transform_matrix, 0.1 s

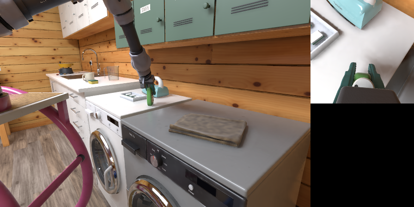R 631 546 72, 11 62 -78, 99 -17 0, 24. Camera 792 -479 284, -13 96 -26, 99 13 -3
matrix: 0.132 0.985 0.106 0.631 0.766 -0.170 0.620 0.546 0.629 -0.001 -0.777 0.072; gripper: 0.024

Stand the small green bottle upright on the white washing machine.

matrix: 0.133 0.986 0.105 0.631 0.766 -0.170 0.620 0.546 0.629 -0.002 -0.778 0.072; gripper: 0.062
